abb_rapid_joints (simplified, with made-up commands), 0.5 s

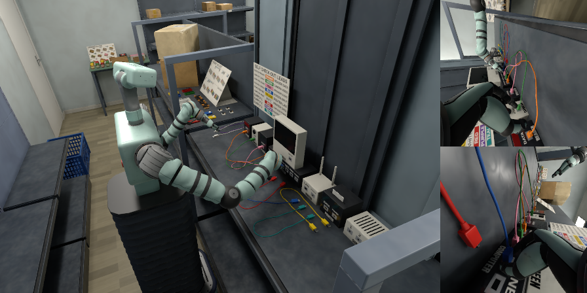R joints 47 35 -35 72 89 -51 -76, 632 -141 45, 73 2 -69, -5 100 -2, 10, tips 17 24 105, 14 55 105, 6 38 52. L joints 12 23 11 130 82 -106 -36, 435 258 116, 67 17 -72, -25 97 0, 14, tips 13 -21 104, 13 -58 105, 5 -37 62. Torso joints 387. Base. Camera -10 -1087 882, 27 80 -53, 93 -36 -7
T_ROB_R: MoveAbsJ [47.2,34.5,-35.1,71.9,89.0,-51.2,-75.7], v10, fine, tool0;
T_ROB_R: g_MoveTo 9.6;
T_ROB_R: Set_thumb [17.2,23.9,104.5];
T_ROB_R: Set_index [13.8,54.6,104.9];
T_ROB_R: Set_middle [5.8,37.5,52.3];
T_ROB_L: MoveAbsJ [12.0,22.6,10.8,129.7,81.5,-106.1,-36.3], v10, fine, tool0;
T_ROB_L: g_MoveTo 14.3;
T_ROB_L: Set_thumb [12.9,-20.7,104.0];
T_ROB_L: Set_index [13.0,-58.5,105.0];
T_ROB_L: Set_middle [5.1,-36.6,61.8];
Set_torso [387.1];
Set_base [0.0,0.0,0.0];

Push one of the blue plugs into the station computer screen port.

T_ROB_R: MoveAbsJ [46.4,36.3,-35.4,76.2,87.1,-51.5,-71.5], v40, fine, tool0;
T_ROB_R: g_MoveTo 22.4;
T_ROB_R: Set_thumb [10.8,15.6,104.2];
T_ROB_R: Set_index [11.7,65.4,105.4];
T_ROB_R: Set_middle [5.6,36.6,61.8];
T_ROB_L: MoveAbsJ [11.9,22.7,10.8,129.9,81.6,-106.1,-36.2], v10, fine, tool0;
T_ROB_L: g_MoveTo 14.6;
T_ROB_L: Set_thumb [12.7,-20.7,104.0];
T_ROB_L: Set_index [12.5,-58.9,105.1];
T_ROB_L: Set_middle [4.7,-37.0,61.8];
Set_base [-0.2,0.0,0.0];
